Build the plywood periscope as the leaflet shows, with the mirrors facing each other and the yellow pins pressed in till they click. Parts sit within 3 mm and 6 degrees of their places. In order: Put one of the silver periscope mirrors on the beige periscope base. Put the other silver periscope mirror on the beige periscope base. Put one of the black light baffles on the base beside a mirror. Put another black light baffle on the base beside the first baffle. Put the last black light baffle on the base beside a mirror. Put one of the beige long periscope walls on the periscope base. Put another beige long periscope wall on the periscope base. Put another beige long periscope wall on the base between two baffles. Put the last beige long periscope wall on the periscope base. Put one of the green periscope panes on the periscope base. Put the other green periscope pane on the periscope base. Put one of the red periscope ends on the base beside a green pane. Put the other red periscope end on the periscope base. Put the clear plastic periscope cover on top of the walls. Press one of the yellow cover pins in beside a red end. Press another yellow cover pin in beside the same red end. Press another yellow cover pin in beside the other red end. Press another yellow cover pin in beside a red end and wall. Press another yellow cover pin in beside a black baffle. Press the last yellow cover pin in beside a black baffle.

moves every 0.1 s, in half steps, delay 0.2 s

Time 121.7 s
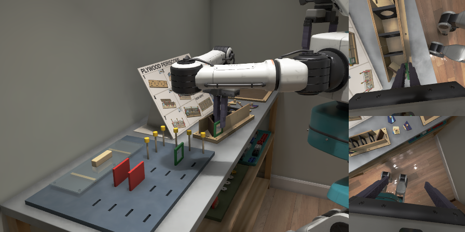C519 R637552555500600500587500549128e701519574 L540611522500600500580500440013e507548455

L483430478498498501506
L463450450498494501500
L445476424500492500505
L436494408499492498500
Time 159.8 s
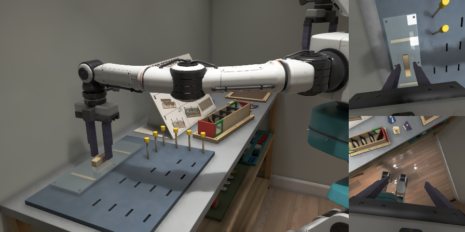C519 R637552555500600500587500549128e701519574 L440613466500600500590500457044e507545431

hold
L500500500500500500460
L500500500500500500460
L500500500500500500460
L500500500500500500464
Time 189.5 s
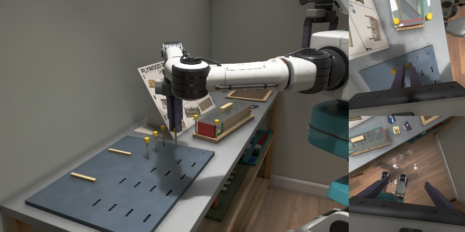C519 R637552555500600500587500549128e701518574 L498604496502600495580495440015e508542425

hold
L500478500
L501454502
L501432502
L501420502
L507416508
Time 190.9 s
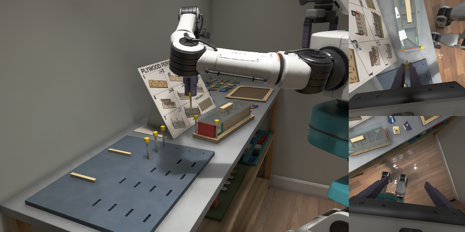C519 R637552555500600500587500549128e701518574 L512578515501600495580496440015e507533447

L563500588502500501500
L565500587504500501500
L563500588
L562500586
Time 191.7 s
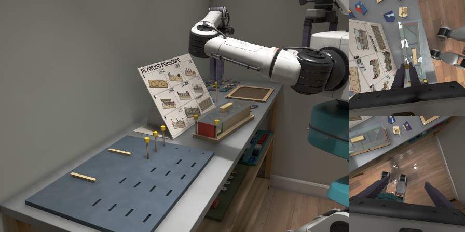C519 R637552555500600500587500549128e701518574 L542578556501600497580497440015e520528485

L561500587
L557500581
L550500573
L540506557505500503500
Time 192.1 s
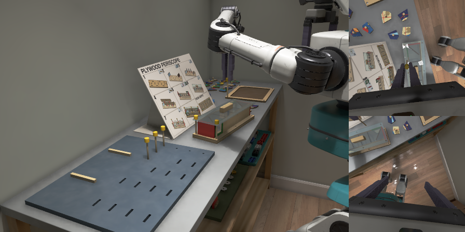C519 R637552555500600500587500549128e701518574 L554578572501600498580498440015e536526502

L529514544
L514518525
L505518511
hold
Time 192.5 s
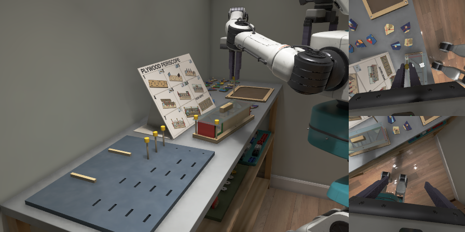C519 R637552555500600500587500549128e701518574 L564580586500600500580500440015e553527512

L500504500
hold
hold
hold
hold
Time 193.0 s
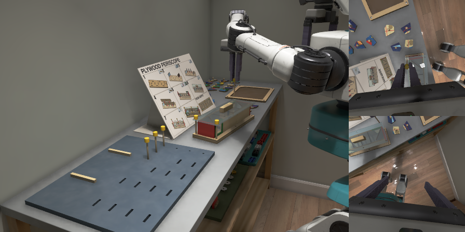C519 R637552555500600500587500549128e701518574 L564582587500600500580500440015e554528513

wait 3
L500510500500502500500
L500522500499502502500
L500534500
L502540499
L498550501
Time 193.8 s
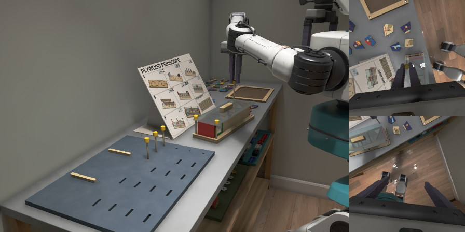C519 R637552555500600500587500549128e701518574 L564584587499600500580500440015e554529513

L498558501
L500554500
L500542500
L500530500
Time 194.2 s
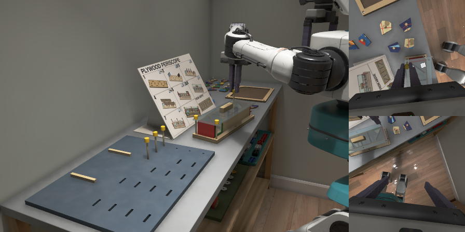C519 R637552555500600500587500549128e701518574 L564595587499600499580501439015e552534513

L500522500
L500520500
L500522500
L498520501
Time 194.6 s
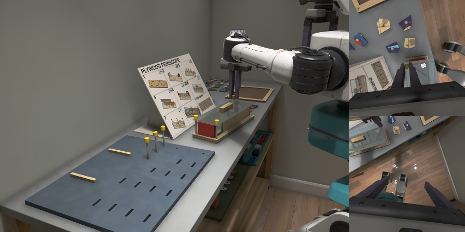C519 R637552554500600500587500549128e701518574 L564602586499600500580501440015e551538513

hold
hold
L500512500500500500500
hold
hold
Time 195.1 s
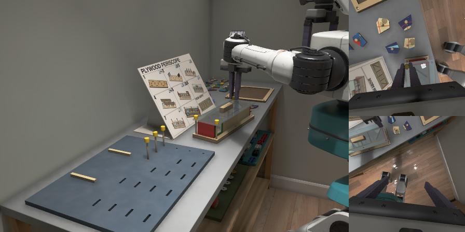C519 R637552554500600500587500549128e701518574 L564603587499600500580501440015e551539513

L500504500
L500496500
L500494500
hold
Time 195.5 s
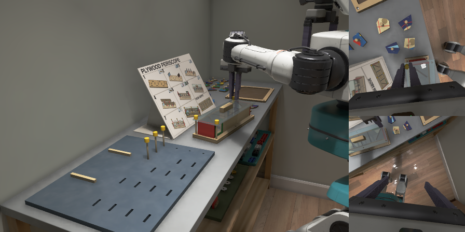C519 R637552555500600500587500549128e701518574 L564603587499600500580501440015e550539513

hold
hold
L500496500
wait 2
L500500500
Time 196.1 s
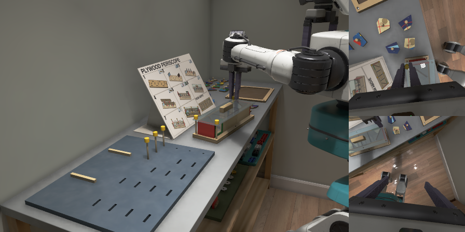C519 R637552555500600500587500549128e701518574 L564602587499600500580501440015e550538513

L500504500
hold
L500502500500500500514
hold
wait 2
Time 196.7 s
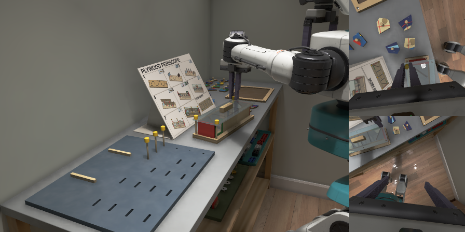C519 R637552555500600500587500549128e701518574 L564603587499600500580501440015e550538513

hold
hold
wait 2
L500478500
L498458494
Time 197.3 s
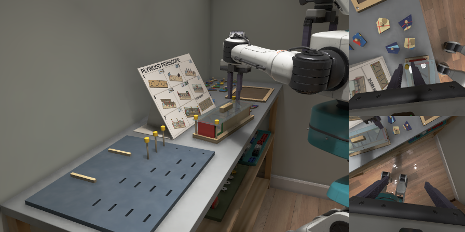C519 R637552555500600500587500549128e701518574 L564603587499600500580501440029e550539513

L484458467
L465472437
L453486418
L451496410
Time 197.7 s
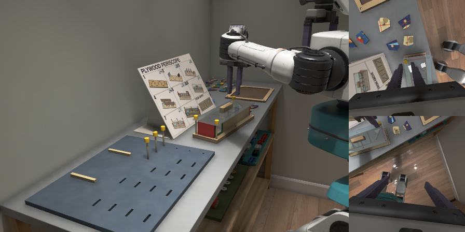C519 R637552555500600500587500549128e701518574 L562596582499600500580501440029e547535511

L448500407
L444500408
L440500409e436498415
L439500412e443500412
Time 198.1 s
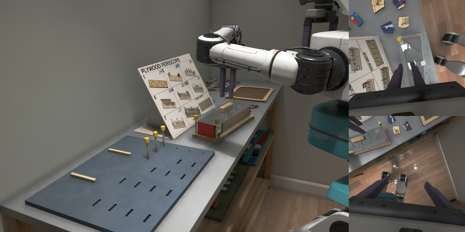C519 R637552555500600500587500549128e701518574 L551595563499600501580502440029e526535495

L436500415498500499500e452504412
L434502415e460502414
L430502418
L429500421
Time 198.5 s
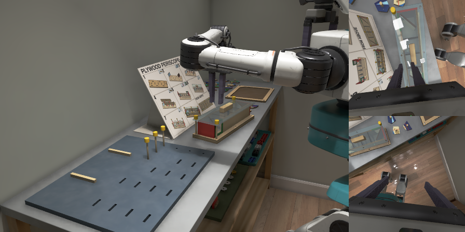C519 R637552555500600500587500549128e701518574 L537595544499600501580501440029e514535476

L428500423
L424500426
L423500429
L419500430
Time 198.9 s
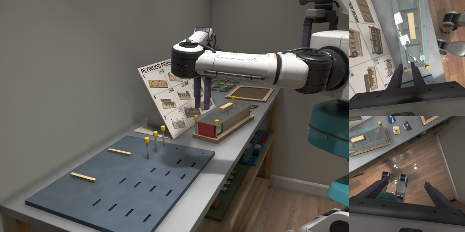C519 R637552555500600500587500549128e701518574 L523595529499600501580501439029e507536456

L418500434
L418500439
L423500443
L431500449
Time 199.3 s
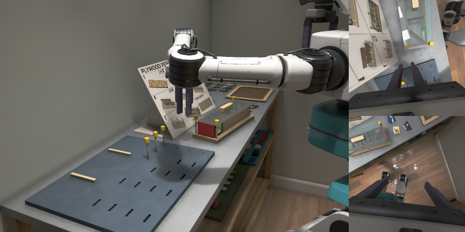C519 R637552555500600500587500549128e701518574 L504595512500600500580500439029e506538439

L443502460500498500500
L456506469
L472510481498500501500
L487514491
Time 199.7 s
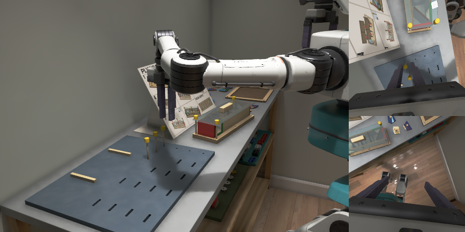C519 R637552555500600500587500549128e701518574 L490595502500600501580500440029e507540430

L498512499
hold
hold
hold
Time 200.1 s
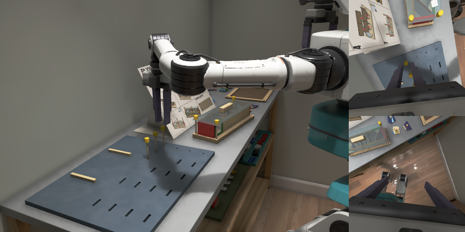C519 R637552555500600500587500549128e701518574 L487597500500600500580500440029e507540429

hold
L499510502496500499500
L500522506491500498500
L499530504493502498500
L501530502495502497500e500500508
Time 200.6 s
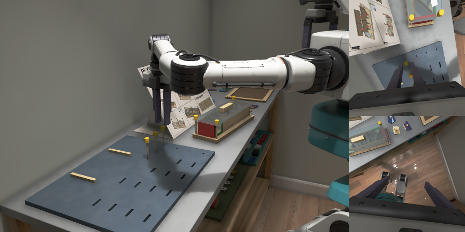C519 R637552555500600500587500549128e701518574 L487599501500600497580498440029e507541430

L500518500e501496502
hold
L500500500
L500500500500500500471
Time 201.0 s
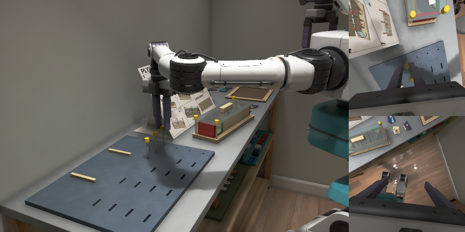C519 R637552555500600500587500549128e701518574 L487604501502600494579495439029e507541433

hold
L500500500
hold
hold
hold
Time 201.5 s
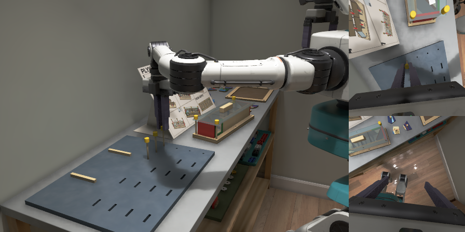C519 R637552555500600500587500549128e701518574 L487604501502600494579495439015e507541433

L500476500
L501450502
L501428502
L501416504
L511414509
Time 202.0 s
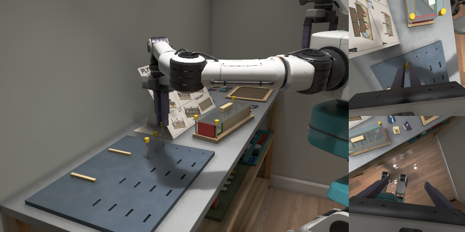C519 R637552555500600500587500549128e701518574 L487598501502600495579495439015e507540433

L529422521
L553450541501500502500
L577478557
L588494566e502484549
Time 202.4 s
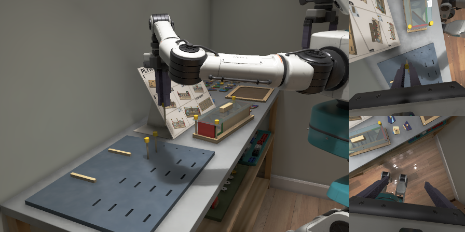C519 R637552555500600500587500549128e701518574 L490580504502600495579496439015e507535438

L590500567502500499500
L590500567
L588502568
L591500569503500497500
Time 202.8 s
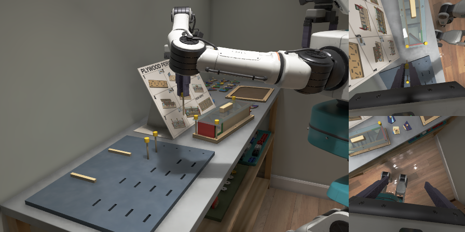C519 R637552555500600500587500549128e701518574 L508577517500600495579497439015e507532448

L590500567504500499500
L588500568e524486574
L588500568502500499500e530482575
L590500567
